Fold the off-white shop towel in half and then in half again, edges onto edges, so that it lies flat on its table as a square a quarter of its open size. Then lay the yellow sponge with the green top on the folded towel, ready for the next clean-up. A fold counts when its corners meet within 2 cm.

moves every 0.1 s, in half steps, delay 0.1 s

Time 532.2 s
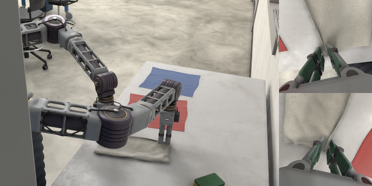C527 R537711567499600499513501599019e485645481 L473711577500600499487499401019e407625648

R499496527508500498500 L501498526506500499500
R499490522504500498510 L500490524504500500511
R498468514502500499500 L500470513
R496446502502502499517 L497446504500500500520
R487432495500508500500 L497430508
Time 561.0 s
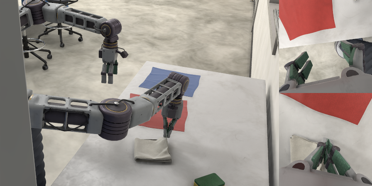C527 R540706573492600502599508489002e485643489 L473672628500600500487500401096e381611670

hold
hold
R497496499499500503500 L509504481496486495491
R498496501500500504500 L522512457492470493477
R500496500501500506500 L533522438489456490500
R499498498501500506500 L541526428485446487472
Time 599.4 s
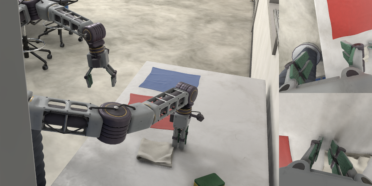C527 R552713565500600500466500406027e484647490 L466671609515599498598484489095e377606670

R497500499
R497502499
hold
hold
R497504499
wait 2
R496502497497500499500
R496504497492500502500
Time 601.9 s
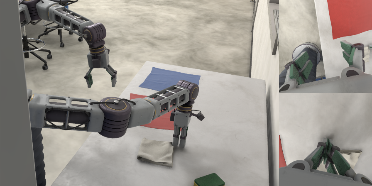C527 R552712562496599487470486406002e484645496 L466671609515599498598485489095e377606670

R491470485485486505500
R490476483486486502500
R493484486490492502500
hold
R496496497
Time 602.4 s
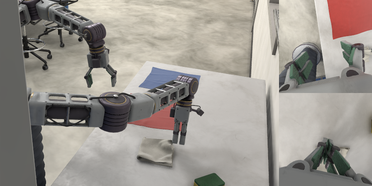C527 R550706559495597476479475405002e484642499 L466671609515599498598485489095e377606670

hold
hold
R496504502494498501500
R494512505487498501500
R493516508487498501500
R494514505489500501500
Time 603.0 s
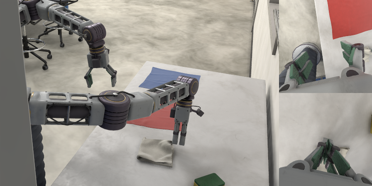C527 R550708559494596472480471406002e483643504 L466671608515599498598485489095e377606670

R494510501492500502500
R493510499494500501500
R495510498496500500500
R496508500496498500500
R495504498
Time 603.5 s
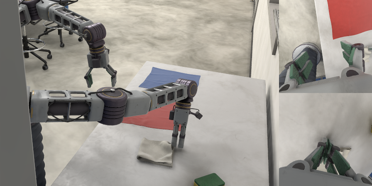C527 R550712560493593465481464409002e480644512 L466671609515599498598485489095e377606670

hold
hold
hold
hold
hold
R493498494
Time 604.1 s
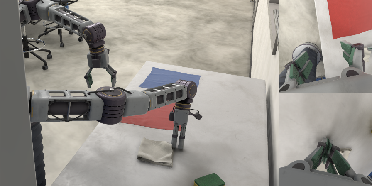C527 R550713561493593464481463409002e479645514 L466671609515599498598485489095e377606670

hold
hold
hold
R493496494500500500510
R493494490500500500508
R493492486500502500514
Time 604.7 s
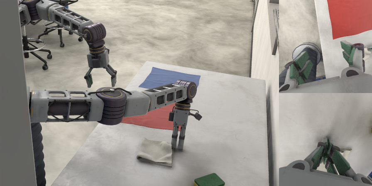C527 R549713560493593464481463409002e480645512 L466671609515599498598485489095e377606670

R494492487
R493492490500500500521
R493492490
R495494489500500500517
R495496489
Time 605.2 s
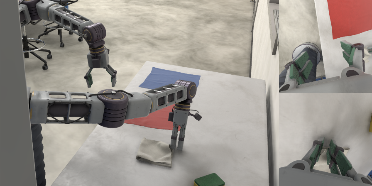C527 R549712558492593464481463409022e481644508 L466671609515599498598485489095e377606670

R494496492500500500509
R495496489
R495498489499500498508
R495496489
R495498489500500500509
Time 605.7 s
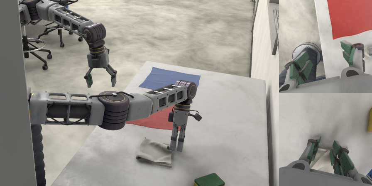C527 R548711555493593464481463409043e482644504 L466671609515599498598485489095e377606670

R495498489
R495498489500500500508
R495498489
R495498489500500500508
R495498489
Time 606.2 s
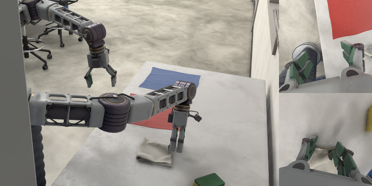C527 R548711554493593464481463409058e483644500 L466671609515599498598485489095e377606670

R495498489497500499508
R493498490
R495498489500500500508
R494498487
R495500489500500500509
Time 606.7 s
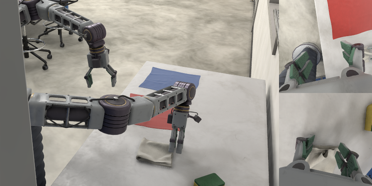C527 R547711551493593464481463409078e484644497 L466671609515599498598485489095e377606670

hold
R496498497
R496498497
hold
hold
R496484497
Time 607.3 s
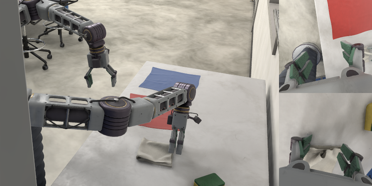C527 R547711550493593464481463409088e484644495 L466671609515599498598485489095e377606670

R495474498502496499500
R491476500508488498500
R487488500515480499500
R485496496520476500500
R485502496522476499500
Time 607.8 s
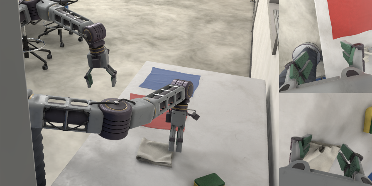C527 R546708550497595470490470405088e485643489 L466671609515599498598485489095e377606670

R488508497522482499500
R490514498522490499500
R495516498520494500500
R496514497518498500500
R496516497516500501500
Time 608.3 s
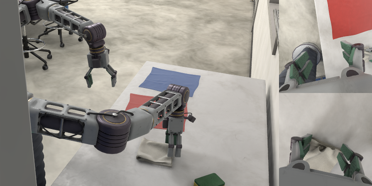C527 R544711549501599488502488401088e484645475 L466671609515599498598485489095e377606670

R497512499514500502500
R497506499509500500500
hold
hold
hold
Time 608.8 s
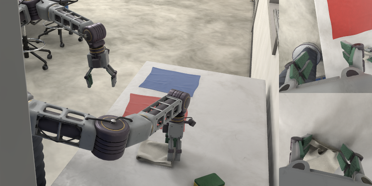C527 R544714549500600496502496400088e483647470 L466671609515599498598485489095e377606670

hold
hold
R499496503
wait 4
R497500499
R497504499
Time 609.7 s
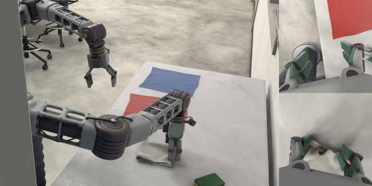C527 R544714549500600496502496400088e483647470 L466671609515599498598485489095e377606670

R497506499
R498506501
R497506499
R497506499498500501497
R497504499498500501508
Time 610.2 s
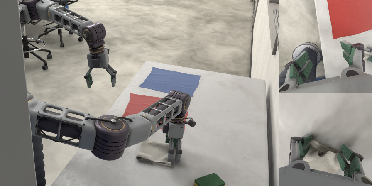C527 R544715549500600497502497400088e483647470 L466671609515599498598485489095e377606670

hold
hold
hold
hold
R496506497
R497508495499500498500
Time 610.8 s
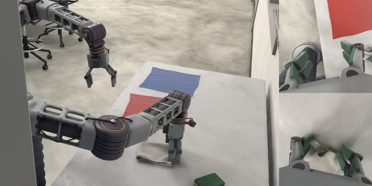C527 R544715549500600497502498400087e483647470 L466671609515599498598485489095e377606670

R497508493500500500503
R497508493
R498510492498502501507
R497508493
R497506493497500499504
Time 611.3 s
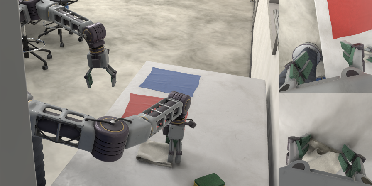C527 R544716548500600499502499400096e483648469 L466671609515599498598485489095e377606670

R497508493
R495508494497500499504
R497508493
R497506495498500501503
R496506495
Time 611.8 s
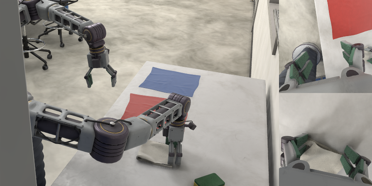C527 R544717547501600498502498400105e483648468 L466671609515599498598485489095e377606670

R496504497
R496504497
hold
hold
R497494499488500499500
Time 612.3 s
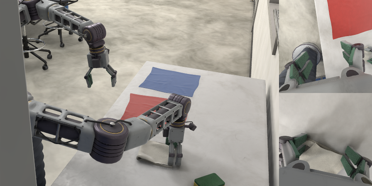C527 R544717547500600499502499400109e483648468 L466671609515599498598485489095e377606670

R497492499478498499500
R496488506473498499500
R496484511471500500490
R495484513473500499491
R495484513477500498484
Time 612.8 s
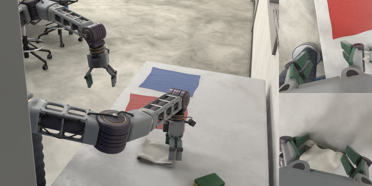C527 R544714548500598481502481402103e484646476 L466671609515599498598485489095e377606670

R496488511481500498500
R496492511487500500487
R496496511491500500500
R497498508496500500489
R498500510
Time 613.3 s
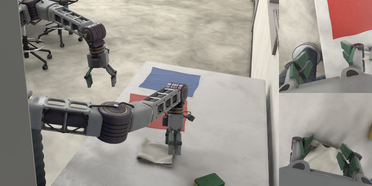C527 R544712551501595470502470405082e485644486 L466671609515599498598485489095e377606670

R497500508
hold
hold
R496500500500500500492
hold
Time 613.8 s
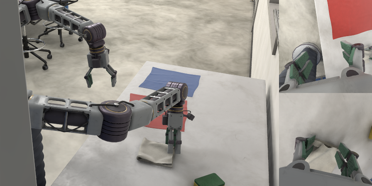C527 R544712553501595470502470405073e485644489 L466671609515599498598485489095e377606670

hold
hold
hold
hold
R496486502
R497470504
